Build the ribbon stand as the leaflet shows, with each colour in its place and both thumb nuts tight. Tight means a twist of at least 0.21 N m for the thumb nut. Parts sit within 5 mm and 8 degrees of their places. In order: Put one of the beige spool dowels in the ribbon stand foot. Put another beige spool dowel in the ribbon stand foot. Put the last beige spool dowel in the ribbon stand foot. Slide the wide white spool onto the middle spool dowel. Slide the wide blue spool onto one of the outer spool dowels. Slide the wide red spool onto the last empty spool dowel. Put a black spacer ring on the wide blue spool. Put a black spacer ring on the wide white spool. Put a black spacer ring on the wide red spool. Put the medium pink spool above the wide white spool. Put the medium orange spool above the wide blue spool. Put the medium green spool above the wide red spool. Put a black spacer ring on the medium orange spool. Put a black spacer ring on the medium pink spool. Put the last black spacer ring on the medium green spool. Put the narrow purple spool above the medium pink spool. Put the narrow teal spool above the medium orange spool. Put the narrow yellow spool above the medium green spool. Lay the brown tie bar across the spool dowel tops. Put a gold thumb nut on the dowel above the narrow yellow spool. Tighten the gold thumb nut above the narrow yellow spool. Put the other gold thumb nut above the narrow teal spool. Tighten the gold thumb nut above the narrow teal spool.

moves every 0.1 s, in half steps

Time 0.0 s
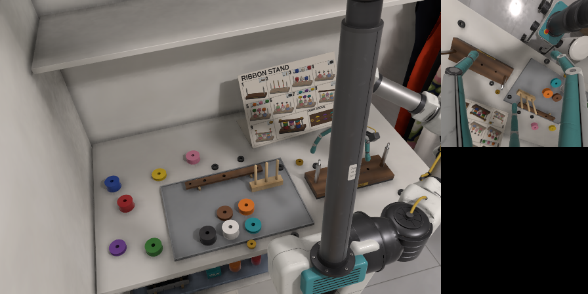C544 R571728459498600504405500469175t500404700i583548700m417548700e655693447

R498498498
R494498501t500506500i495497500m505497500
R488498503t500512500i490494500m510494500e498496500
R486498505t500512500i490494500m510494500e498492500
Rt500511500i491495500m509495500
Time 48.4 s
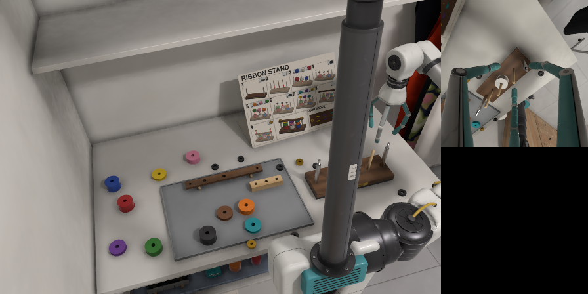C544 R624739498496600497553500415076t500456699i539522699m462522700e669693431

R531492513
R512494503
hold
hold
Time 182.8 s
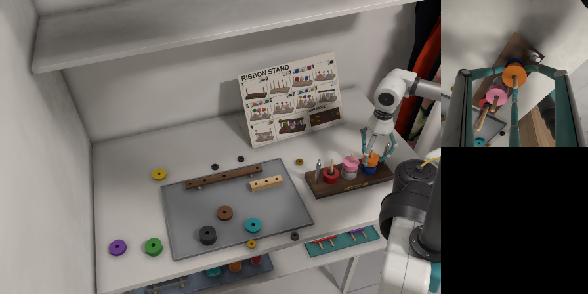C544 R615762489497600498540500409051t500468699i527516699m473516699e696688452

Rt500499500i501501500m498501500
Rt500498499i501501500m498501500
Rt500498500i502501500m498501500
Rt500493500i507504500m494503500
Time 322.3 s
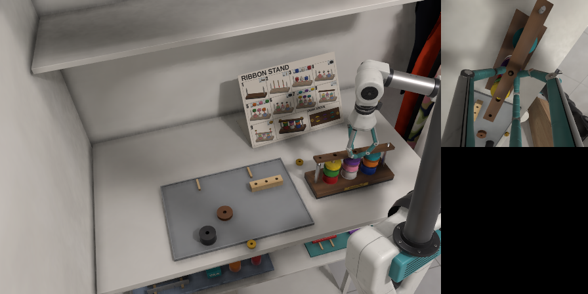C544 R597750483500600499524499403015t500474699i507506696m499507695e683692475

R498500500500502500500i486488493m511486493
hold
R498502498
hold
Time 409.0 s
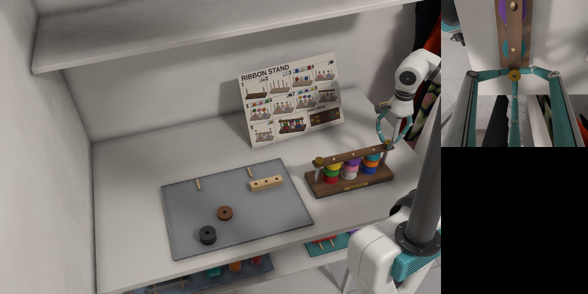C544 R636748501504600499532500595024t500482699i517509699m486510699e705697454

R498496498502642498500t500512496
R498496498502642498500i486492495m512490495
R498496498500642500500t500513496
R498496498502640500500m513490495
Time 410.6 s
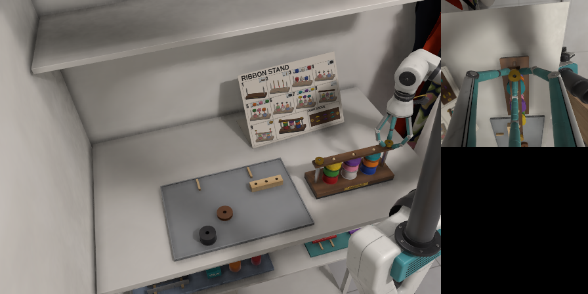C544 R626748496497600501462500407023t500482699i516510699m485510699e705697454

R500496498500640500500
R500496498502640500500e505496497
R500496498502642500500
R500496498502642500500i485489494m514487494
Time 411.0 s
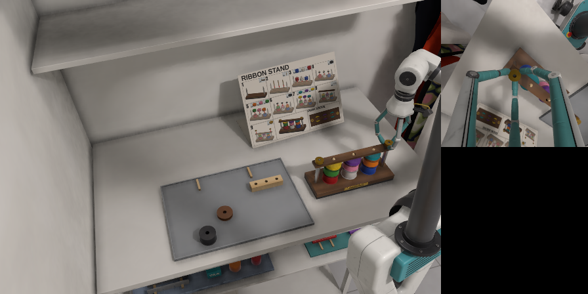C544 R626748500498600504407500462023t500483699i516510699m485510699e705697454

R501496496500634500500
R501496496500596500500
hold
R500496498500520500500
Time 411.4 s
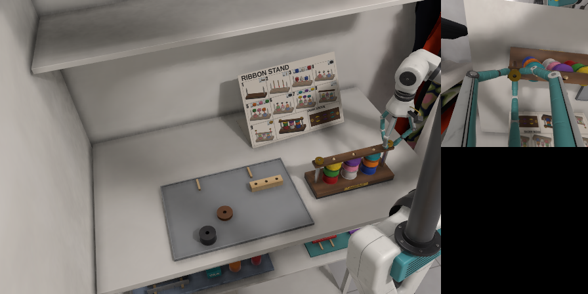C544 R628748502500600504401500513023t500482699i516510699m485510699e705697454

hold
hold
hold
R501496496500486498500t500507498i492494497m507493497
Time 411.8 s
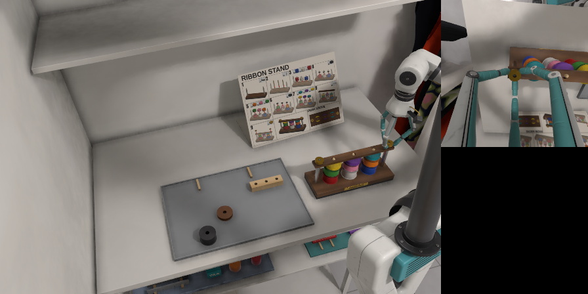C544 R628748503500600504401500514023t500482699i516510699m485510699e705697454

R501496496500474498500t500501500i499500500m500500501
R499494496500474500500t500499500i501500500m499500500
R499494496500476500500t500498500i501500500m499501500
R499496496500450500500t500498499i502499499m499501499
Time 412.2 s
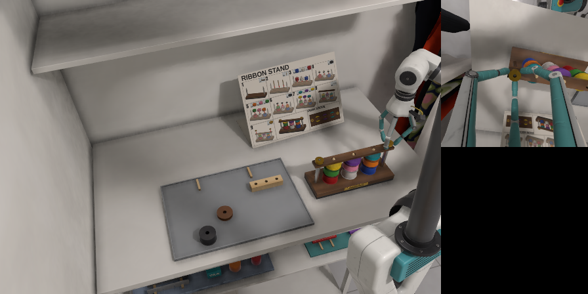C544 R627748502500600504400500500028t500480699i518511699m483511700e705697454

R498496498500412500500t500497500i502500500m498501500
R498498498500382500500t500496500i503501500m497502500
R498496498498368500500i502501500
R498498498498364500500t500498500m497501500
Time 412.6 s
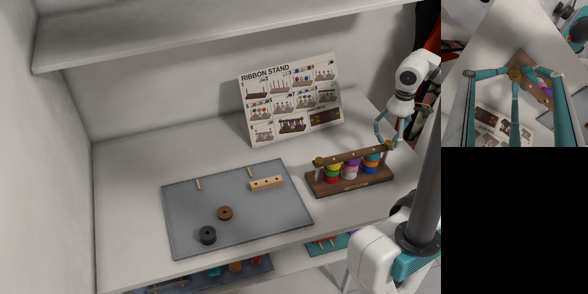C544 R626748499498600503420500440035t500476699i521512699m480513699e705697454

R498498498500362500500
R498498498500362500500
R499496496500364500500
R499496496500364500500
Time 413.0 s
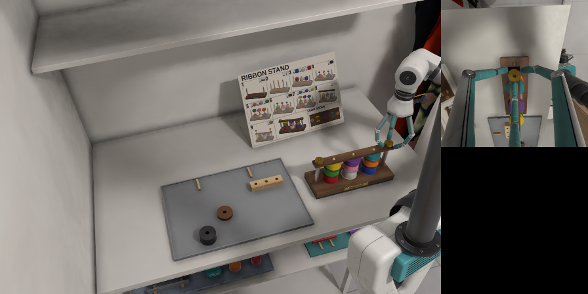C544 R627748495496600500485499401036t500476699i521512699m479513699e704697454

R498496498500362500500i501501500
R498496498500362500500
R498498498500362500500
R498498498500362500500
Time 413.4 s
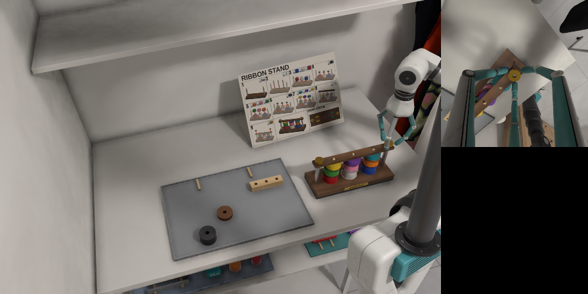C544 R631748493498600497559499420037t500476699i522513699m479513699e704698455

R499498496500362500500
R499496496500362500500
R499496496500364500500
R498496498500364500500
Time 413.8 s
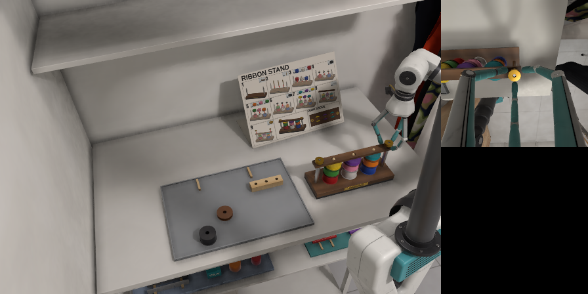C544 R634748494500600496597499475037t500476699i522513699m479513699e704698455

R498498498500364500500
R498498498500362500500
R498498498498362500500
R498496498498362500500
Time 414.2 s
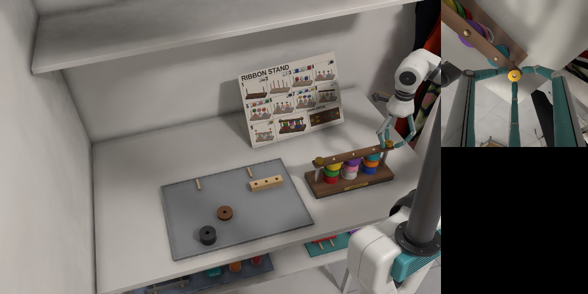C544 R637748498503600497581499559037t500476699i522513699m479513699e704698455

R498498498498362500500
R498498498500362500500e507490495
R499498496500362500500
R499496496500362500500
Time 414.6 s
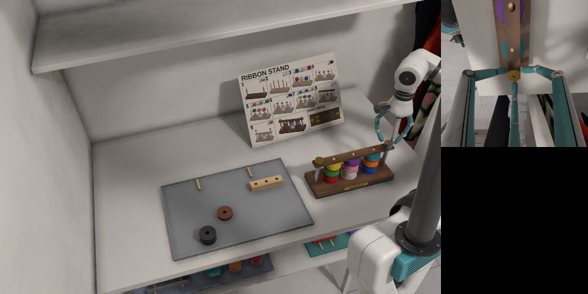C544 R635748502505600500515499599037t500476699i522513699m479513699e704697455

R499496496498362500500
R498496498498364500500
R498496498498370500500
R498496498500406500500
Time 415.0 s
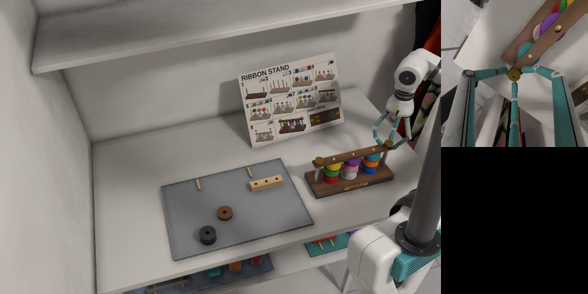C544 R632748504504600502450500587037t500476699i522513699m479513699e704697455

hold
hold
Rt500502500i499499500m502498500
Rt500504500i497498500m504497500
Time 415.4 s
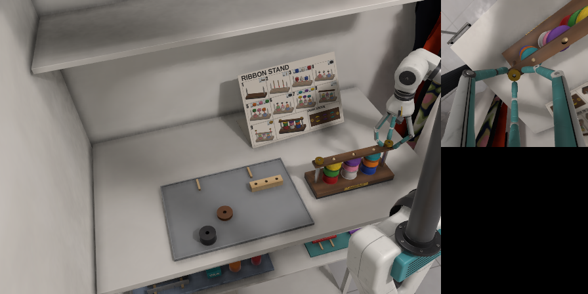C544 R631748504503600503432500573035t500477699i521512699m480512699e704697455

R501498496500500500500m504497500
Rt500504500i497498500m504497500
Rt500504500i497498500m504498500
Ri497498501m501500500
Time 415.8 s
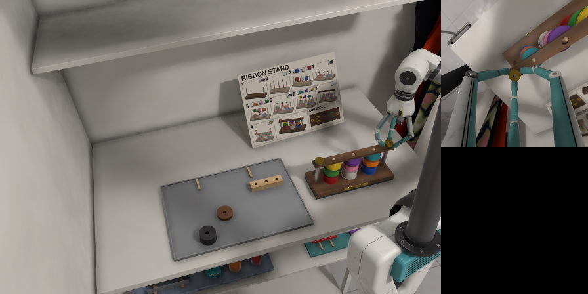C544 R631748504503600503432500573027t500481699i518511699m483510700e704697454

R498498498500506500500t500501500i498499500m503498499
R498498498500544500500t500506498i492495497m510494496
R498498498500588500500t500509497i488493495m514491495
R498498498502620500500m512492496
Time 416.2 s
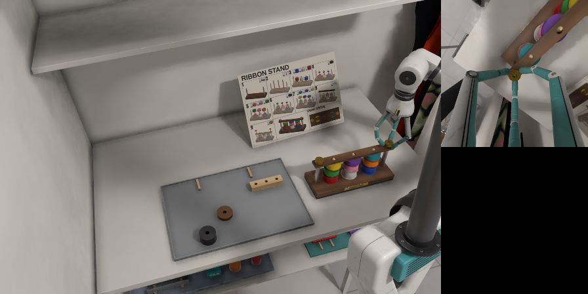C544 R632748504504600502448500585024t500482699i517509699m485510699e704697455

R499496496502634500500i489495496m511491496
R499496496502638500500m510491496
R498496498500640500500
R498496498500642500500
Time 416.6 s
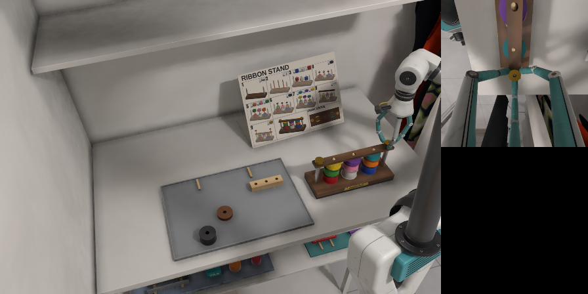C544 R636748501504600499531500595024t500482699i517509699m485510699e704697454

R498496498502642500500
R498496498502642500500
R498496498502640500500
R498496498500640500500t500509497i488495496m511490496
